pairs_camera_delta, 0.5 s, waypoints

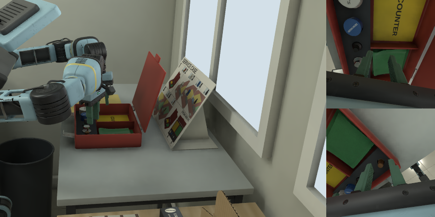R -257 36 1472, -5 91 42, -35 38 -86, 34. L -251 -25 1630, 7 95 30, 100 -8 3, 35. Base. Camera 1533, 7 -93 -36

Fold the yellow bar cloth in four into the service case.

R: position x=-20 y=-10 z=+0 rotation rx=-1.5 ry=-31.7 rz=-12.2 grip=+4 | L: position x=-6 y=-20 z=+28 rotation rx=+1.5 ry=+3.6 rz=+5.0 grip=+4
